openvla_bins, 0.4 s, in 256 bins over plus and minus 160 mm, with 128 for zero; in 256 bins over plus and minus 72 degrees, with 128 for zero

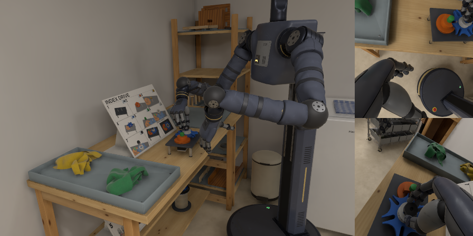R 41 39 1279, 24 95 18, -48 28 -83, 22, tips 14 25 124, 24 62 125, 6 63 125, -10 43 56, -22 42 51. L 161 73 1009, 63 45 63, 74 -60 -32, 96, tips 15 12 123, 21 -106 124, 4 -106 125, -13 -107 122, -28 -104 102. Base. Camera 1375, -5 -95 -30

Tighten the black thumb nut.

128 128 129 129 139 131 19 128 128 128 128 128 128 128 128 128 128 128 128 128 128 128 128 128 128 128 128 128 255 128 128 128 128 128 128 128 128 128 128 128 128 128 128 128 128 128 128
